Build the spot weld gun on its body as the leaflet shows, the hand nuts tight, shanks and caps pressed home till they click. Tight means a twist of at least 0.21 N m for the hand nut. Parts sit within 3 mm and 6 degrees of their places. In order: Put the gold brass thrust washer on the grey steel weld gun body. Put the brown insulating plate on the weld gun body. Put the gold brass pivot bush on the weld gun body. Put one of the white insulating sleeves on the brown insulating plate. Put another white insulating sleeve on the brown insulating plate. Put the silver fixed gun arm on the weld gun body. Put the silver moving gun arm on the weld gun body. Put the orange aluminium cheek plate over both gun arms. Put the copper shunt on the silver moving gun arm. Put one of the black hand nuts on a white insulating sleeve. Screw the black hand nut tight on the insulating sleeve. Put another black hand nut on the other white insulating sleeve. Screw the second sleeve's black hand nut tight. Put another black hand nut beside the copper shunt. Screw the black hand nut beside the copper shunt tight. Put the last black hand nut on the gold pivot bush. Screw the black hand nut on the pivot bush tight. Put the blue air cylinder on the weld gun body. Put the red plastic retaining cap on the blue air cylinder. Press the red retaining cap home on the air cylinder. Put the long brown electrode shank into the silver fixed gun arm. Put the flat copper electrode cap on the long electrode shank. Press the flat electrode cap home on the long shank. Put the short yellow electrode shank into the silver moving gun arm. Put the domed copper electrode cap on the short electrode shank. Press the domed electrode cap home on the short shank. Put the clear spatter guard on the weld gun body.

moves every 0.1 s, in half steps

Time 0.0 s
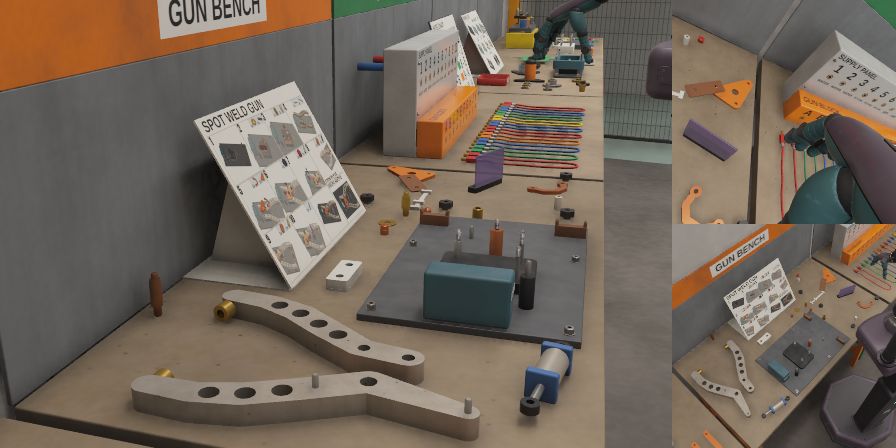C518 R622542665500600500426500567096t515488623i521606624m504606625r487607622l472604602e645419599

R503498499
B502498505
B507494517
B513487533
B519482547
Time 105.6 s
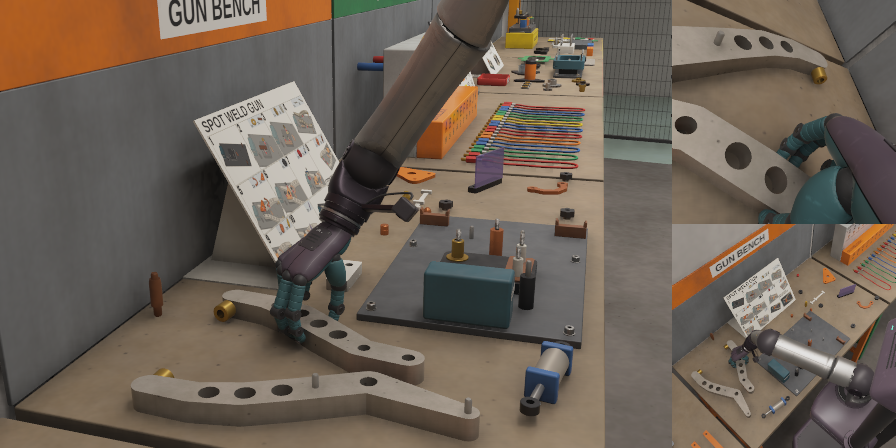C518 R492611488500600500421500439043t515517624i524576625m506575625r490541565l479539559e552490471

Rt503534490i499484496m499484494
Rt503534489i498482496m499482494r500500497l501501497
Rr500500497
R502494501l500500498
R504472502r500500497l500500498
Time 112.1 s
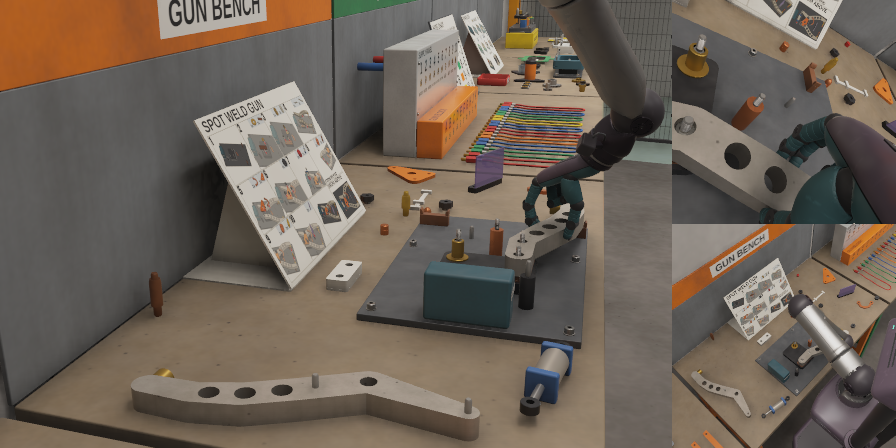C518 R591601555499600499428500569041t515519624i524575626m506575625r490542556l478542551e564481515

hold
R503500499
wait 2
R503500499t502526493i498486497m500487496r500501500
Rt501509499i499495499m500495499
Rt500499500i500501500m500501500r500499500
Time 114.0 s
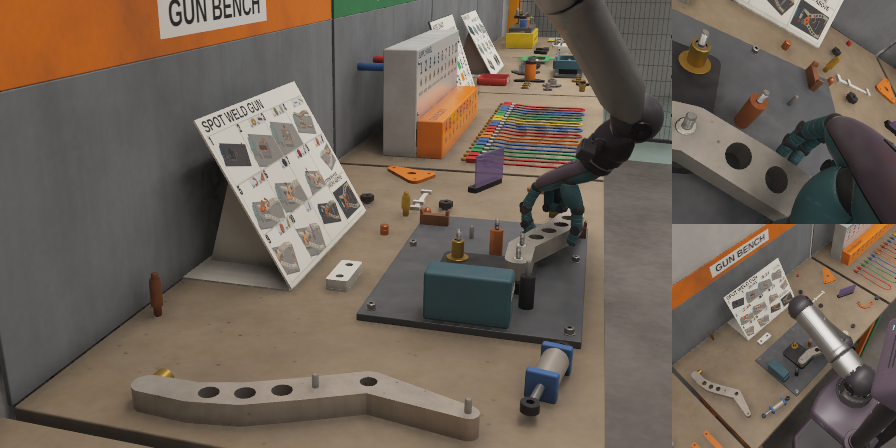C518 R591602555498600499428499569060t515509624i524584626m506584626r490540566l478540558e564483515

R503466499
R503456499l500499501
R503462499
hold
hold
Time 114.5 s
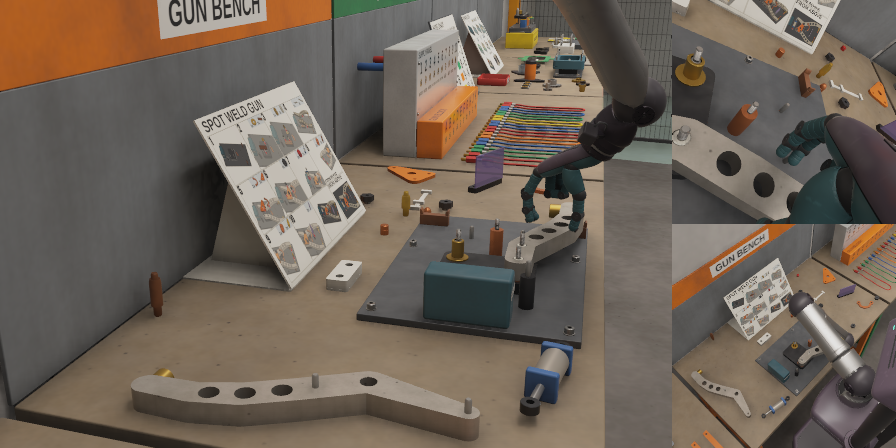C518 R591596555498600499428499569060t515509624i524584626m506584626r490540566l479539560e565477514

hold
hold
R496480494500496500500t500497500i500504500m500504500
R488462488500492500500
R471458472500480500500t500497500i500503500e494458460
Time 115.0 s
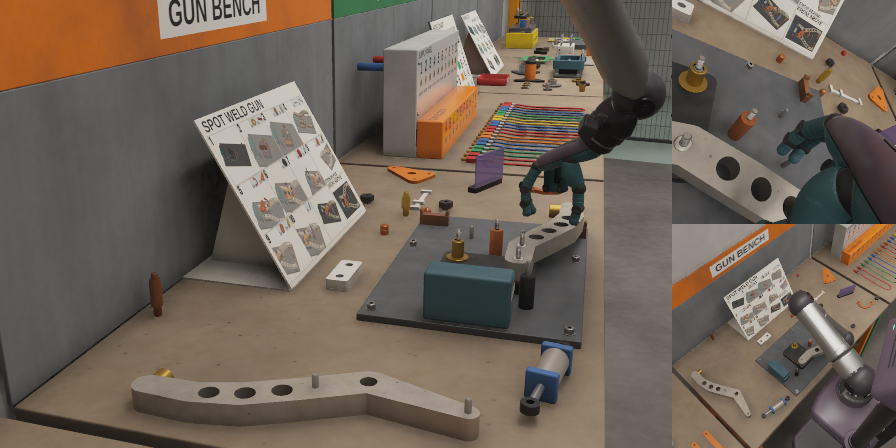C518 R589592554498600499426499568066t515507624i524588626m506588626r490540566l479539560e565474513

R455468454500468500500
R440480438500458500500
R430490430500454500500
R428494426500450500500
R426498426500450500500e480490436
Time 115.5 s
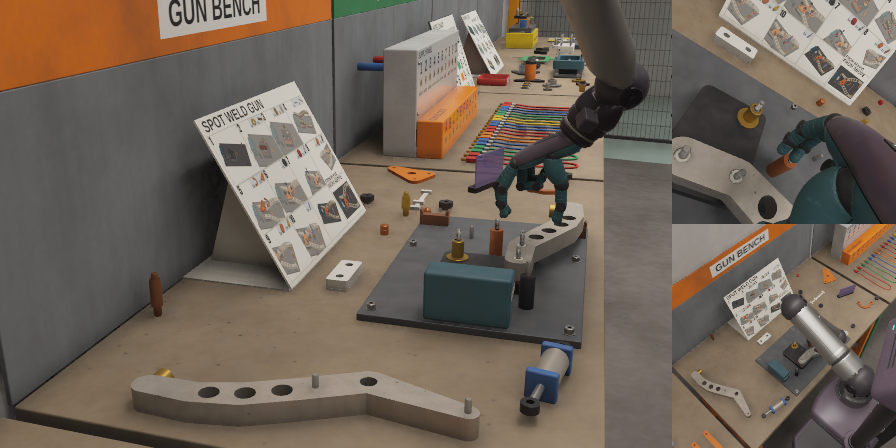C518 R577589542499600499410500543067t515506624i524588626m506588626r490540566l479539560e563468502

R427498424500448500500e483492435
R425498423500448500500e486490437
R425498423500448500500e490488439
R426498426500448500500e492488440
R426498426500448500500e494488440
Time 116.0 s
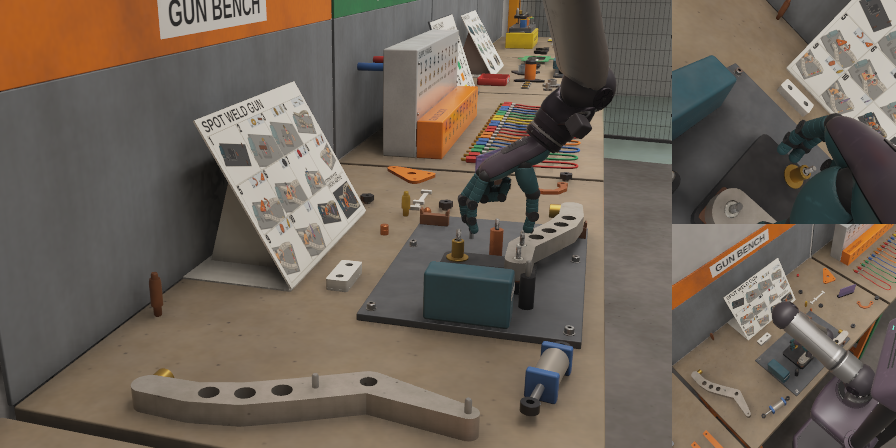C518 R562589527500600499400500508067t515506624i524588626m506588626r490540566l479539560e560466489

R426498426500448500500e495490443
R426496426499448502500e496490444
R426496426499448502500
R426498426500448500500
R426498426500448500500
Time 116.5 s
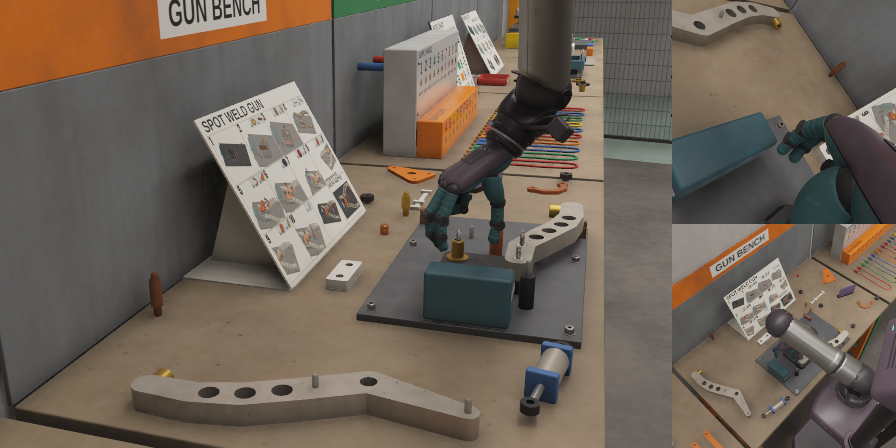C518 R546589512500600499404500473067t515506624i524588626m506588626r490540566l479539560e559464478

R426498426500450500500
R427496424500450500500
R426496426500448500500e498506455
R426496426500448500500e496512455
R426498426500448500500
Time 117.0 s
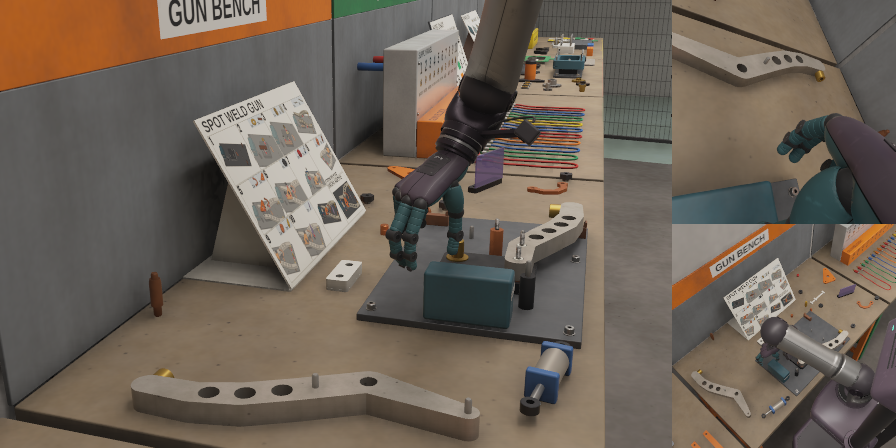C518 R531588496501600500420501440067t515506624i524588626m506588626r490540566l479539560e559464469

R426498426499448502500
R428496426499448502500
R428496426499450502500
R428498425500450500500
R426498426500450500500
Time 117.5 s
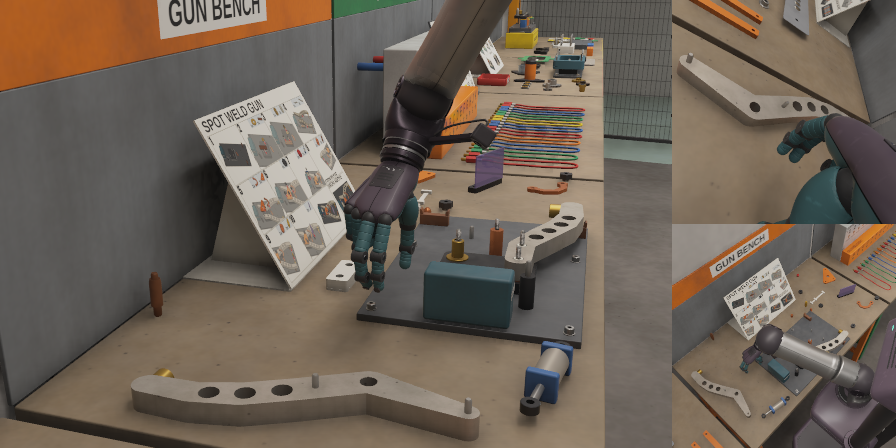C518 R517588483501600500443500418067t515506624i524588626m506588626r490540566l479539560e558468462

R426496426500448500500
R428496426500448500500
R428496426499448502500
R428498426499448502500
R428498426499448502500
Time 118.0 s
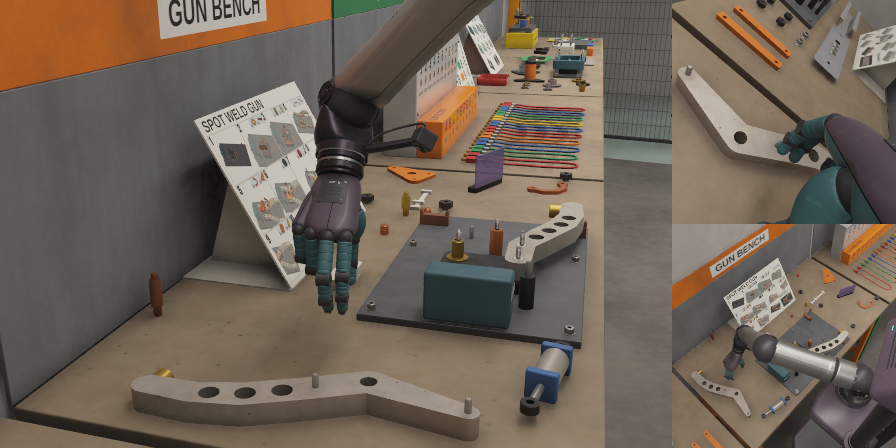C518 R500588466501600500479500402067t515506624i524588626m506588626r490540566l479539560e556476457

R427498428500450500500
R430502430500452500500
R436510437500456500500
R454526451499466502500
R473538468499478502500
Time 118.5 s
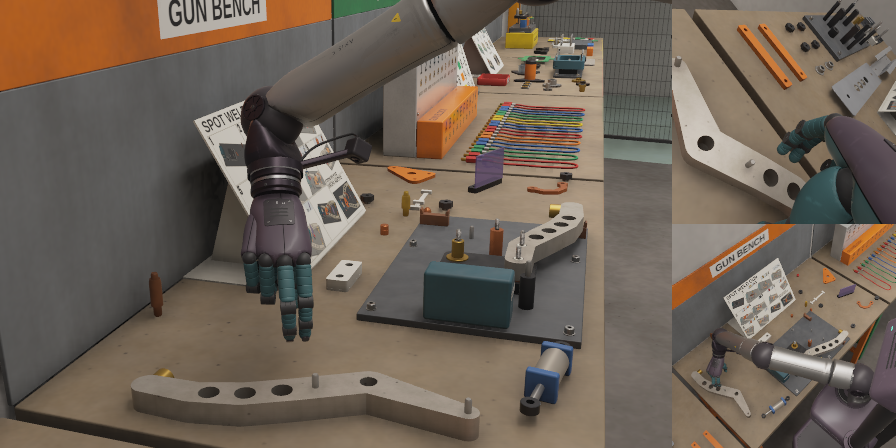C518 R488590454501600501508500400067t515506624i524588626m506588626r490540566l479539560e553492458

R488532484499488502500
R497518492
hold
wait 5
R503496503
hold
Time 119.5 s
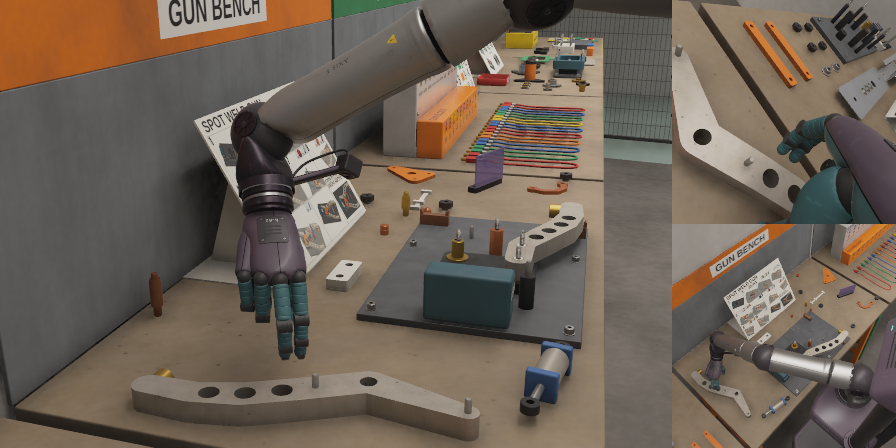C518 R486594452500600500513500401067t515506624i524588626m506588626r490540566l479539560e553499460

hold
hold
R504498502
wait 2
R510508487
R514516473
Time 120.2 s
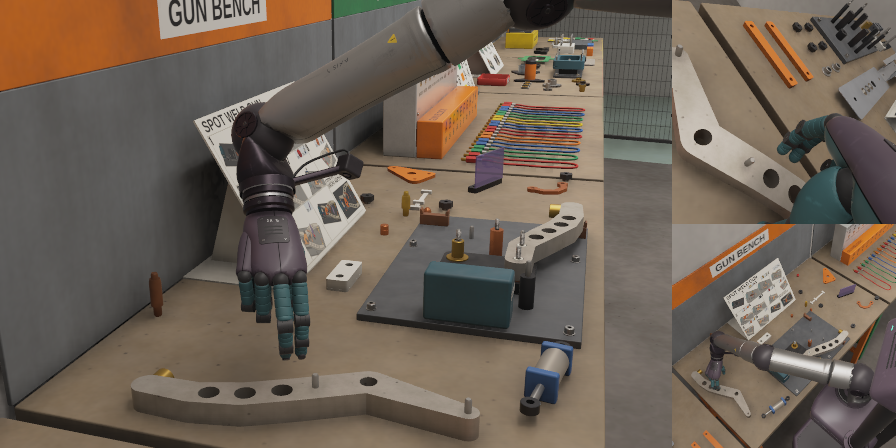C518 R486595451500600500513500401067t515506624i524588626m506588626r490540566l479539560e553499460

R519522462
R520524461
R515524472499500502500
R511528485
R506536496
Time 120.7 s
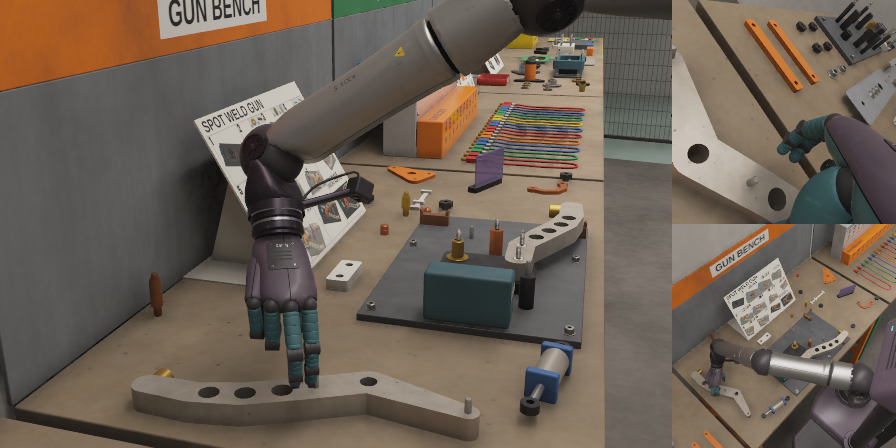C518 R489600445500600500513500401067t515506624i524588626m506588626r490540566l479539560e553500456

R503546499
R504554502
R503554499
R504538502
R504520502
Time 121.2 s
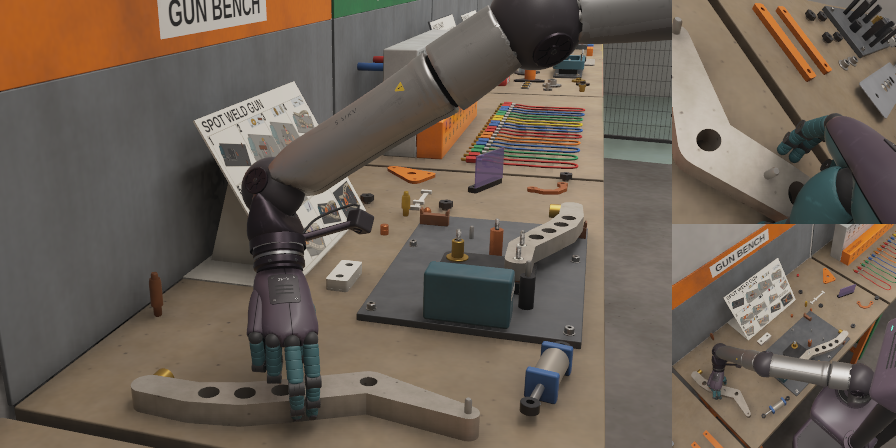C518 R489610445500600500513500401067t515506624i524588626m506588626r490540566l479539560e553509458

hold
hold
hold
R502500501t500505500i500496500m500495500
hold
Ri500496500m500495500
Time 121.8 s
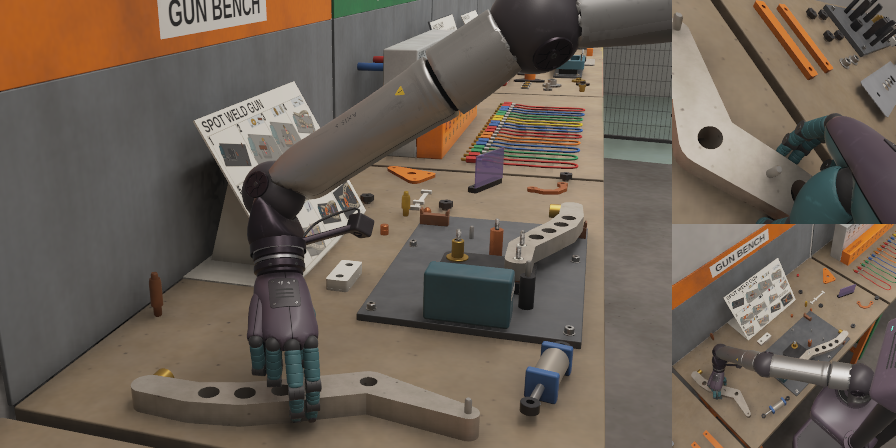C518 R489611445500600500513500401059t515510624i524584626m506584626r490540566l479539560e553510458

Rt500504500i500496500m500495500
Rt500504500i500496500m500495500
Rt500504500i500495500m500495500
Rt500504500i500495500m500494500
Rt500504500i500495500m500498500
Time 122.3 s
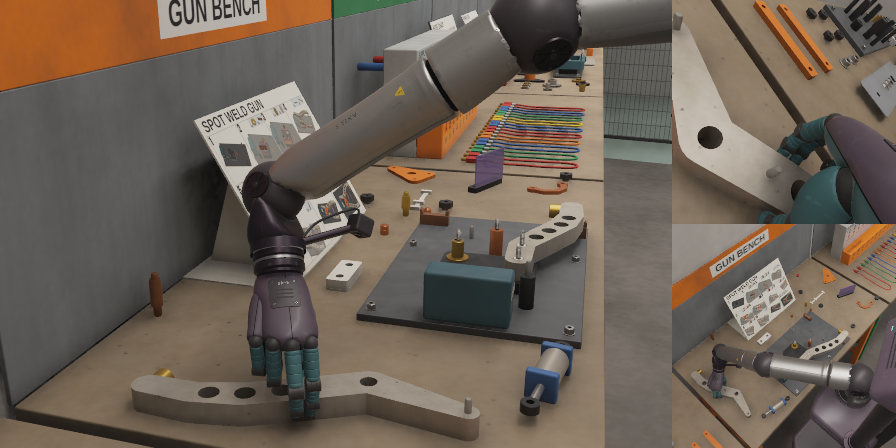C518 R489611445500600500513500401048t515515624i524578626m506578626r490540566l479539560e553510458

Rt500504500i500494500m500500499
Rt500504500i500499500
Rt500505499i500497499m500495499
Rt501518496i499490498m500489498r500500497l500501498
Rt502530492i498483497m499483496l501500497
R504498502t503532490i498481496m499482495r500500497l501501497
R504494502t503533490i498481496m499482495r500500497l501501497
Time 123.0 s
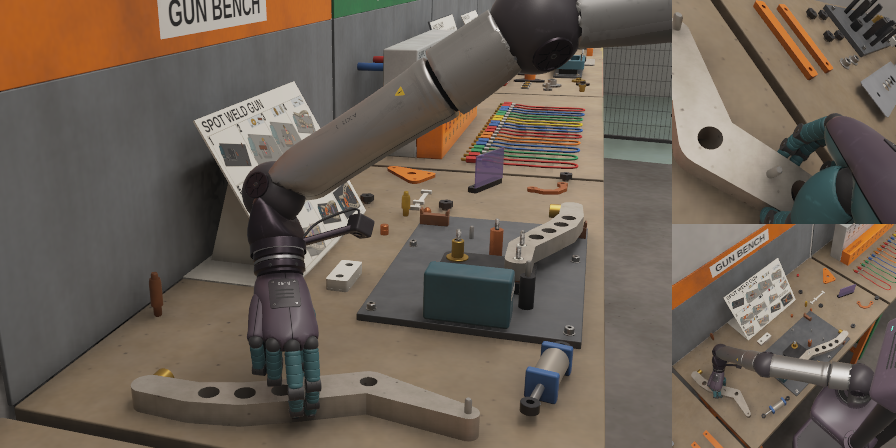C518 R489611445500600500513500401042t515519624i523576625m506576625r490540563l479540557e553510458

R504470502r500500497
R505438504r500500497l500500498
R508402517500506500500m500482494r500500497l500500498
R517376531499512502500
R534376561500524500500r500501497l500501498
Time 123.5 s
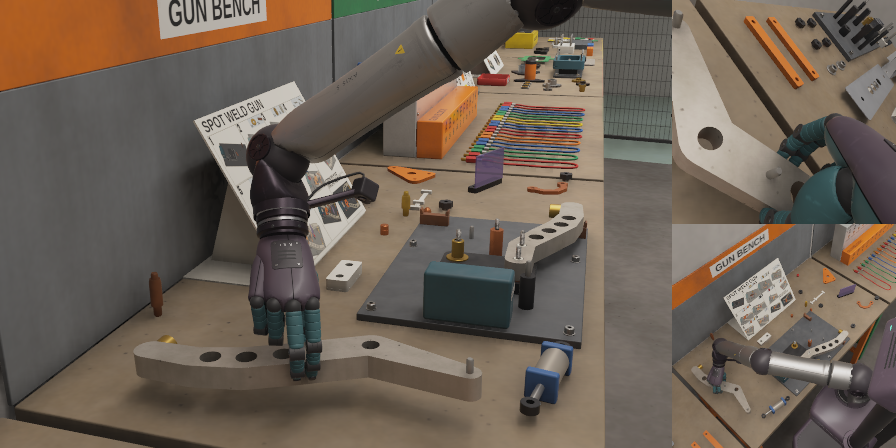C518 R490598448499600500509500400042t515519624i523575625m507576626r490540559l479540554e553498455

R548396589500534500500
R559426614498542499500
R567454626498548499500r500501499l500501498
R571470632498550499500
R571476632500550500500
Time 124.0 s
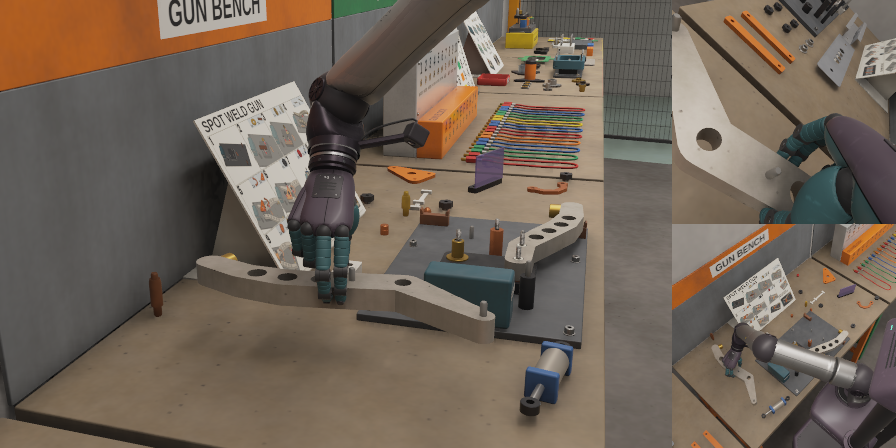C518 R500587469499600499482499402042t515519624i523575625m507576626r490542557l478542551e556477458

R572478634501550498500t504534489r499501499
R572480634501552498500
R571482636501552498500
R571480636500552500500
R571480636500550500500
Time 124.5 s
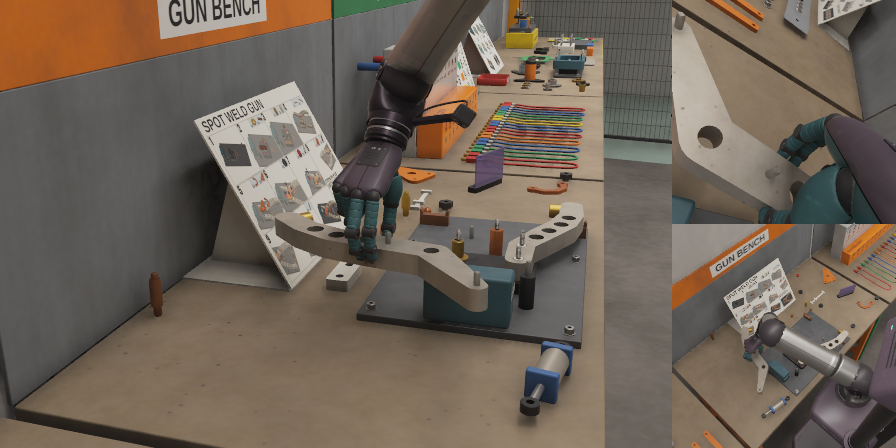C518 R515584498500600500446500416042t516519624i523575626m507576626r490542556l478542551e557469470

R572480634500550500500
R572480634500552500500e507492569
R571480636500552500500
R569480635500552500500
R571480636500552500500
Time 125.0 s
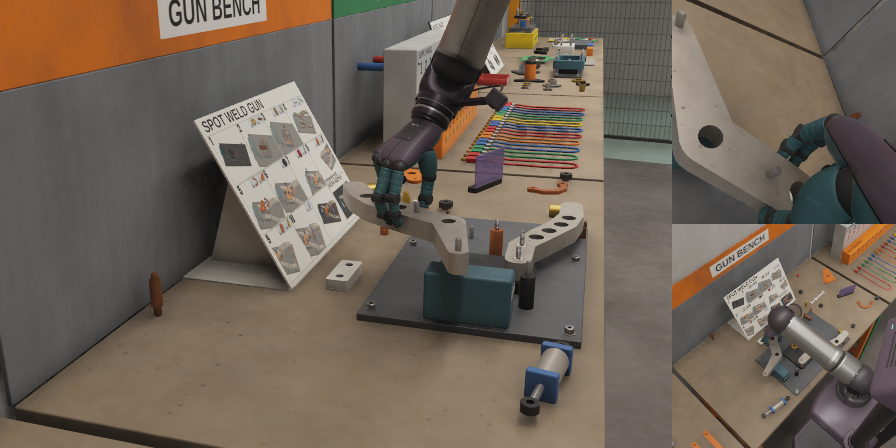C518 R528582525500600500420500440042t516519624i523575626m507576626r490542556l478542551e559467484

R572482634500552500500
R572482634500550500500
R570480634500550500500
R570482629500550500500
R561490614500544500500e517516565
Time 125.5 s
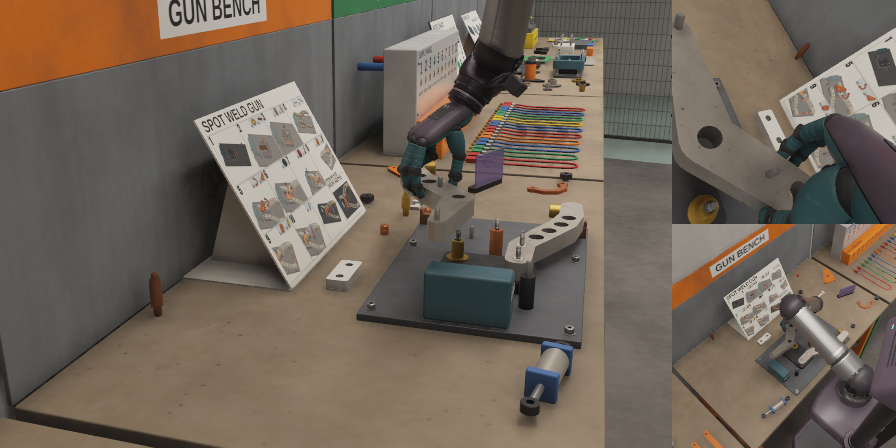C518 R540580550500600499405500469042t516519624i523575626m507576626r490542556l478542551e562467500

R550502594502536501500t502534490
R535522564502524501500
R522536538502516501500
R512530516
hold
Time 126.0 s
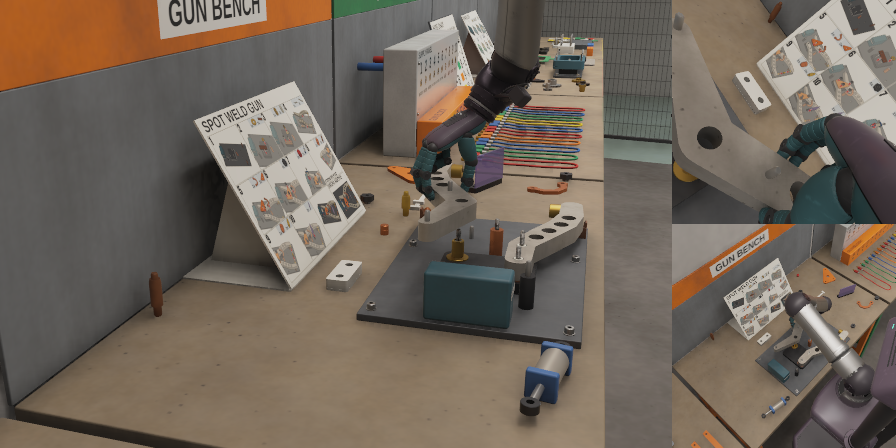C518 R547586563500600499401500486042t515519625i523575626m507575626r490542556l478542551e564473509

hold
R503492499500500500500
R503492499
hold
R501494498
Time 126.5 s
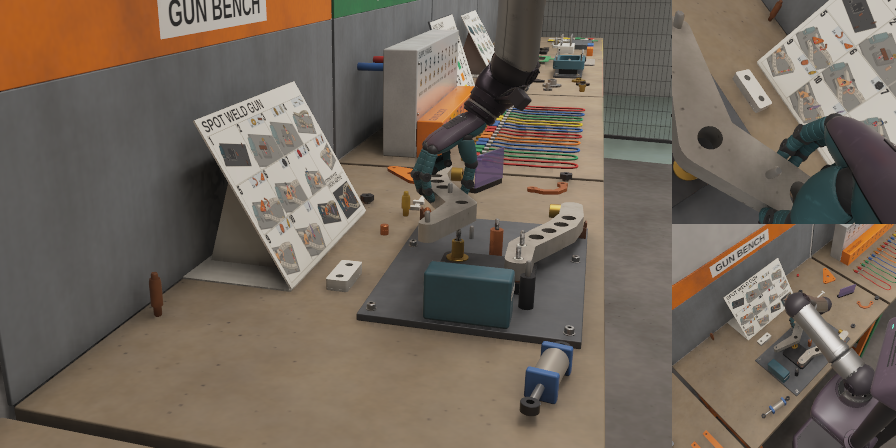C518 R547587563500600499401500486042t515519625i523575626m507576626r490542556l478542551e564473509

R498502499502498501500
R495510498504498502500
R495510498
R496506498
R501506498
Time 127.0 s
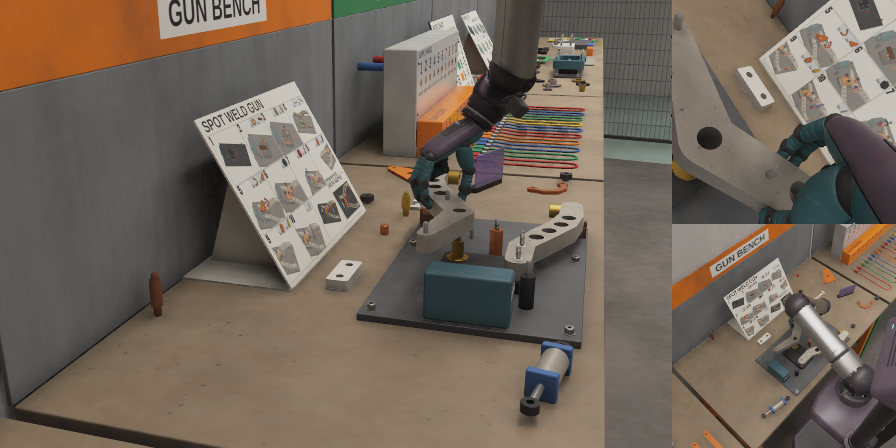C518 R546590563500600501401500485042t515519625i523575626m507576626r490542556l478542551e563475510

R503508499
R503512499
R501512498
hold
hold
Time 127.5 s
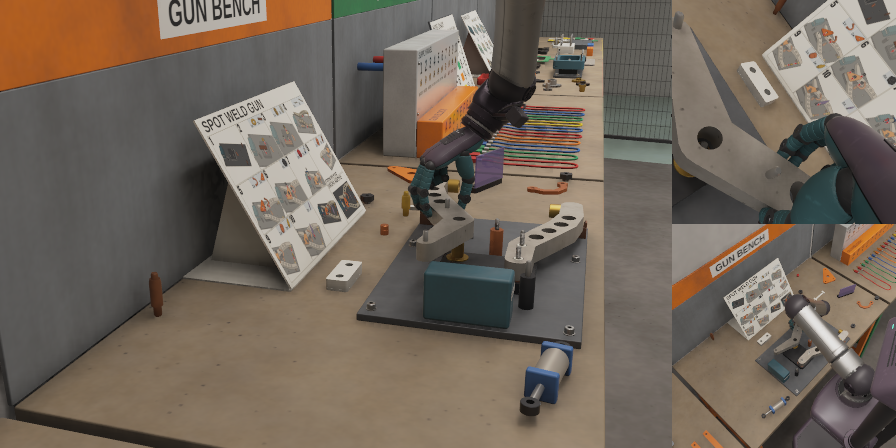C518 R546593563500600501401500485042t515519625i523575626m507576626r490542556l478542551e563478511

hold
hold
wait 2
R502492496
hold
hold
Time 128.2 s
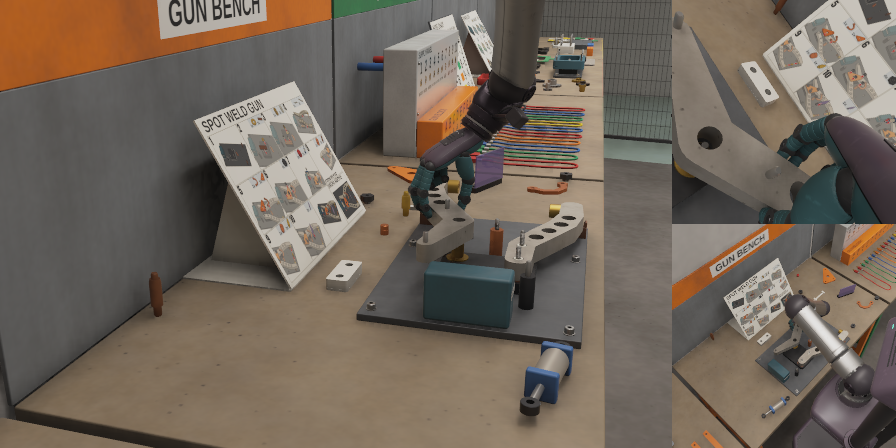C518 R546593563500600501401500485042t515519625i523575626m507576626r490542556l478542551e563478511

R503494497
R503496497
R503500497
R503504499
R503506499t501534489i499483496m499482493
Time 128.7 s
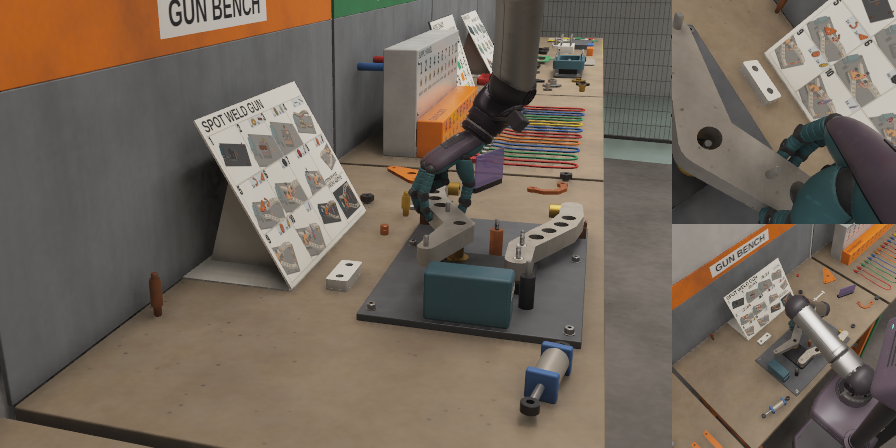C518 R547595563500600501401500485042t515519625i523575626m507576626r490542556l478542551e563479511

R503508499
R501518498502500501500
R501528498
R503528499
R503528497
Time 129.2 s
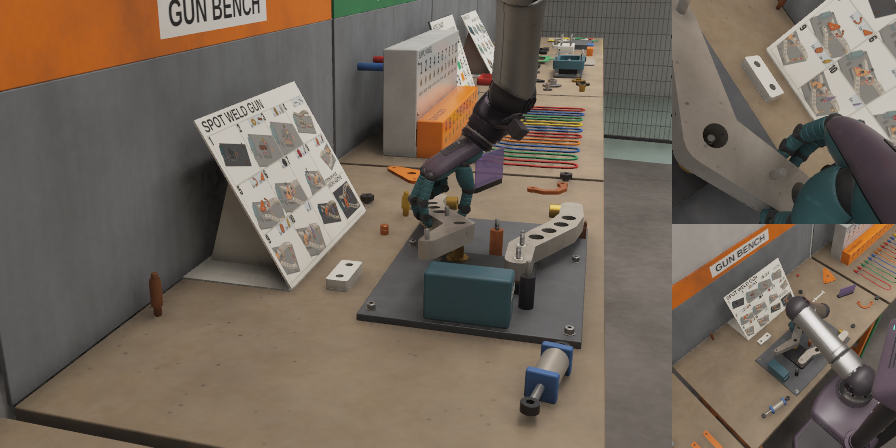C518 R546598563499600502401499485042t514518624i524574625m506575625r490542556l478542551e563481512

R503528497
Rt504535489i498483496m499484495
R505522498
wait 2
R505508498
R505496498
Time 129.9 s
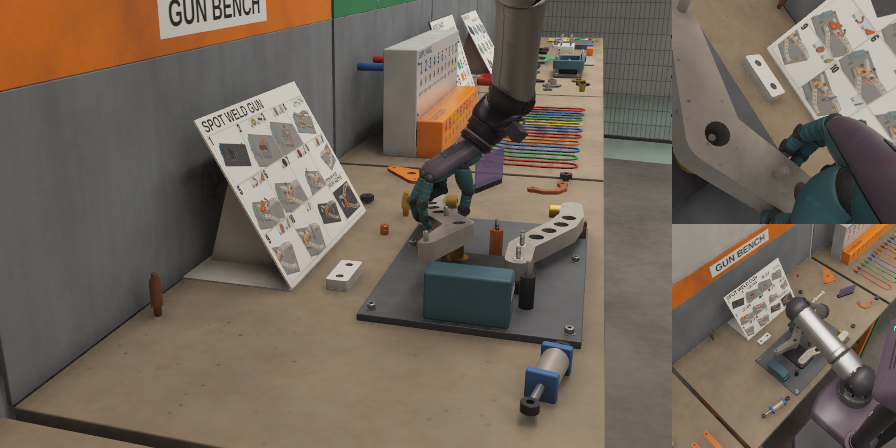C518 R546598563499600502401499485042t514517624i524574625m506574624r490542556l478542551e563482512

R505482498
R505470498
R505458498
R505448498500500500500
R503446499
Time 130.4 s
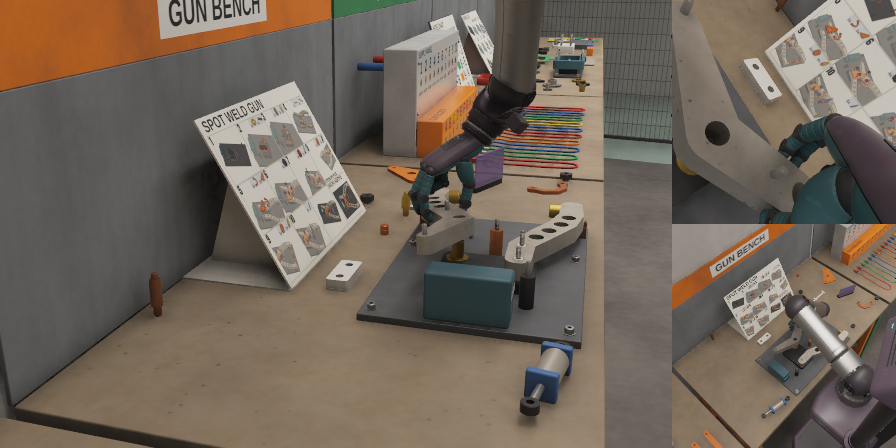C518 R546594563500600502401500485042t514518624i524574625m506575625r490542556l478542551e563478511

R501448498e499476482
R501448498e500478485
R501452498e502476486
R501462498e503480493
hold
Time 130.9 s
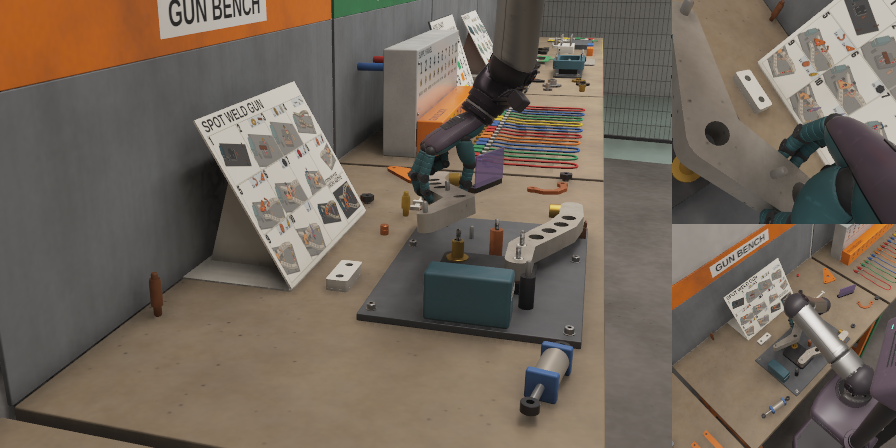C518 R546586563500600502401500485042t514518624i524574625m506575625r490542556l478542551e563473508

hold
hold
Rt503534490m500483495
hold
R503492499502500501500
R503498497507500505500
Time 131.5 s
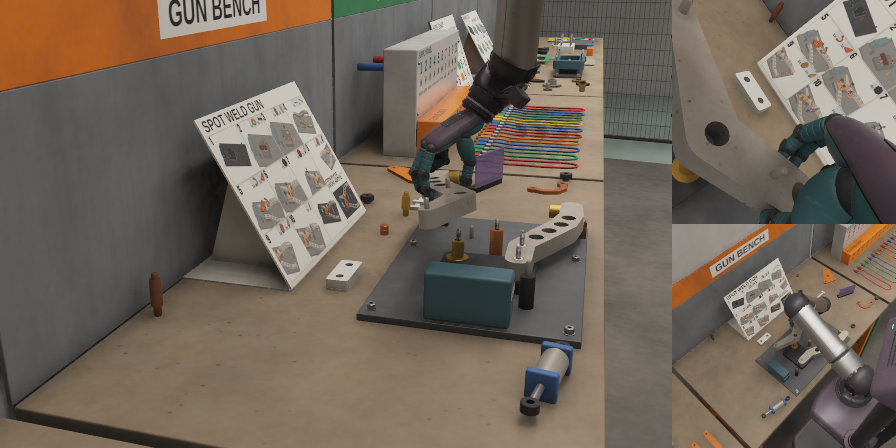C518 R546586563500600501401500485042t514518624i524574625m507575625r490542556l478542551e563473508

R503506497514500508500
R502514495519500513500
R502516496520500513500
R503510497
R503504497
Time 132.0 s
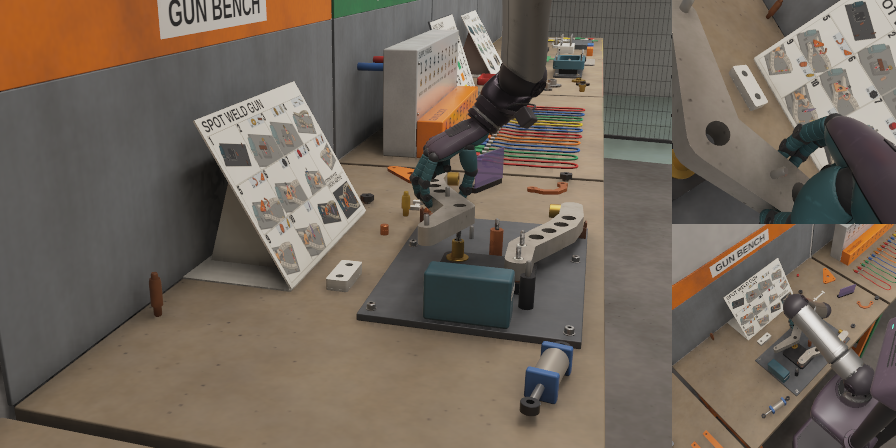C518 R546589563493599512401495485042t514518624i524574625m507575625r490542556l478542551e563474507

R503498499504500502500
R503498499
R503502499
R503506499
R503510499
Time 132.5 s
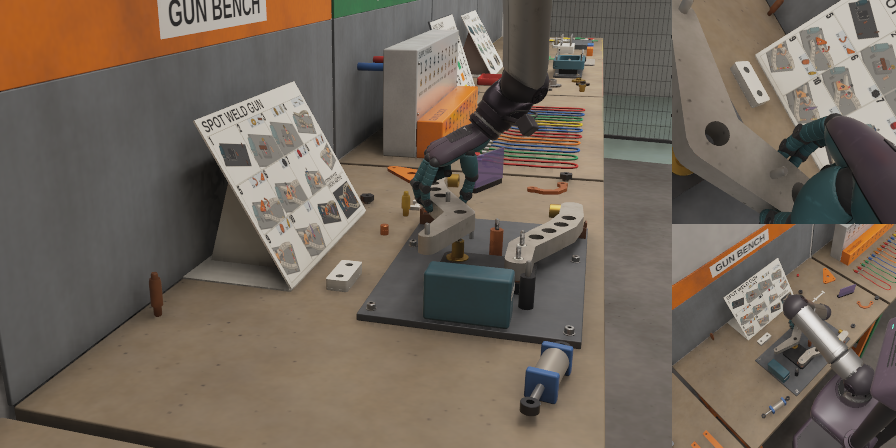C518 R546591563493599513401495485042t514518624i524574625m507575625r490542556l478542551e562475508

R503510499
R502506496
R502500496
hold
hold
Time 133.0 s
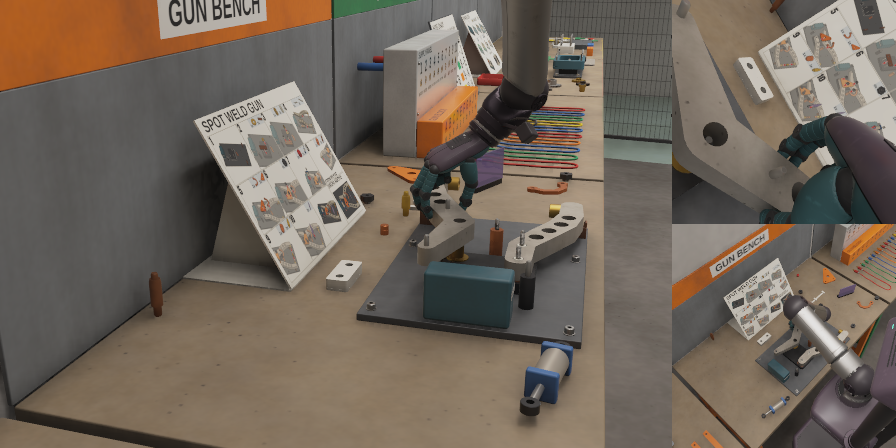C518 R546594563493599513401495485042t514518624i524574625m507575625r490542556l478542551e562477509

hold
R503494499499500502500
R502498501497502503500
R502502501
R502504501t502535489i498484496m499483493
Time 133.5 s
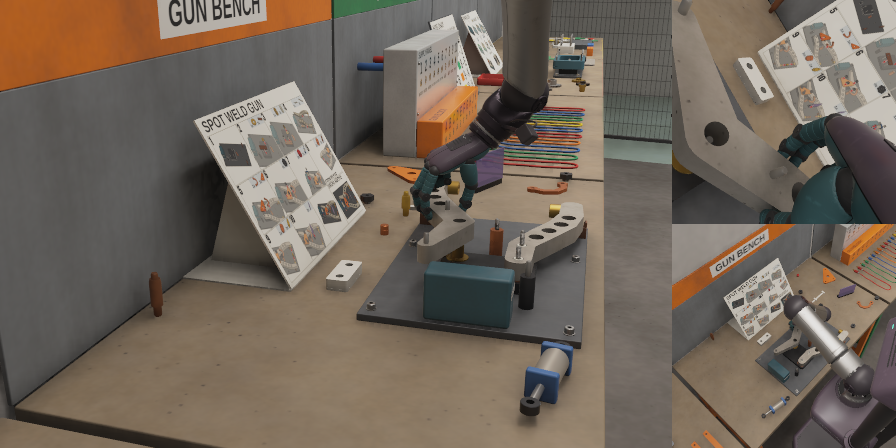C518 R546595563492599512401494486042t514518624i524574625m507575625r490542556l478542551e562478510

R503504499499500502500
R503508499
R503518499
R503528499
R503528499
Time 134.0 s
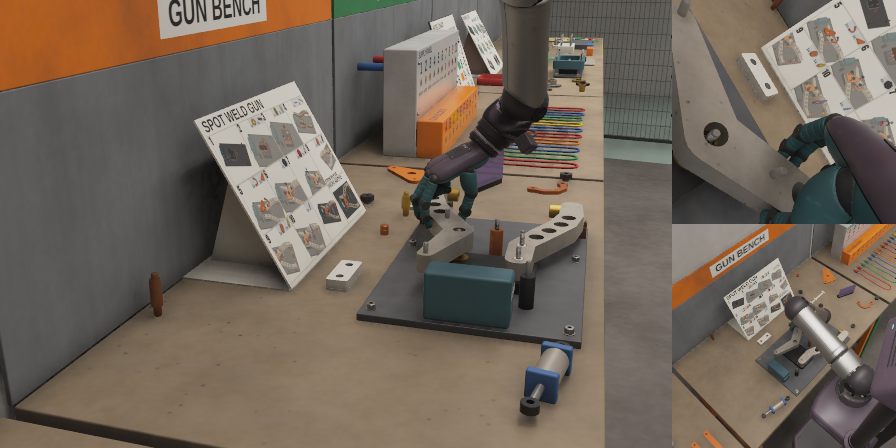C518 R546598563491599512401493486042t514518624i524574625m507574625r490542556l478542551e562482511

R502520496
R502508496
hold
R503494499
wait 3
R503498499t501526494i499488498m499487496
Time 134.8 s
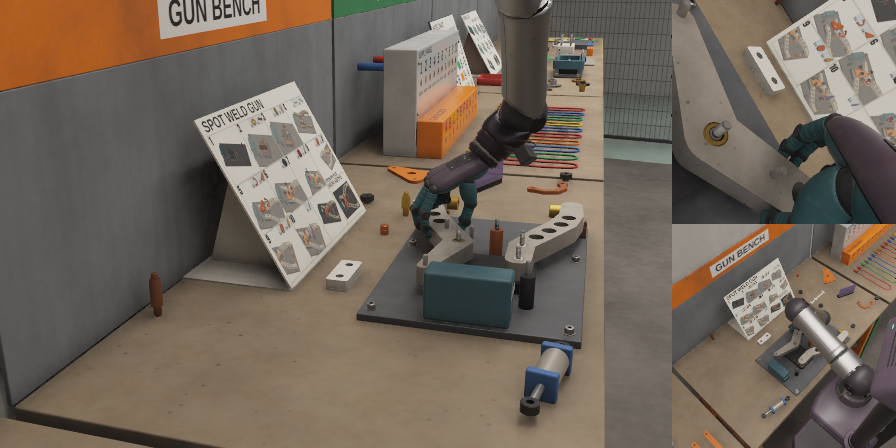C518 R546603563491599512401493486042t514518624i524574625m507575625r490542556l478542551e562484512

Rt500509499i500496500m500495499
Rt500499500i500501500m500501500
Rt500497500i500503500m500503500
R503500499t500496500i500505500m500505500
Rt501489500i500512500m500512500r500500503l500498504
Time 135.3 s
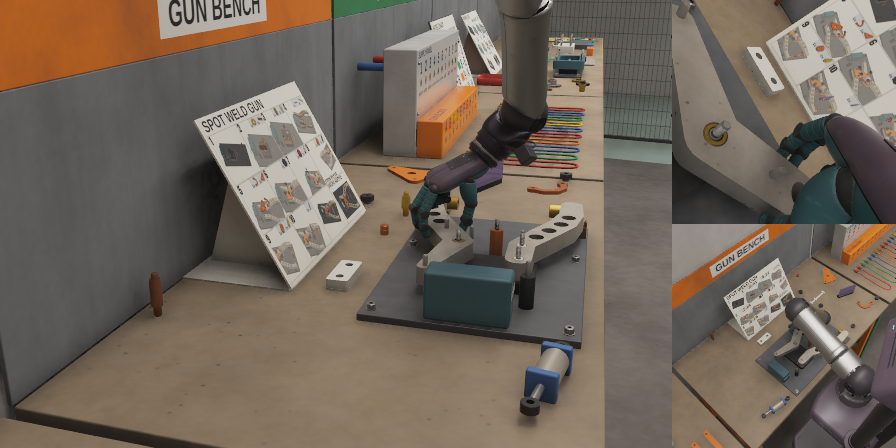C518 R546603563491599512401493486051t514513624i524579626m507579625r490542556l478542551e562484512

Rt501492500i500508500m500508500r500499504l500499503
Rt501496500r500498507l501498506
Rr500499504
Rt500501500r500501504l500500503
Rt500501500r500500502l500500502
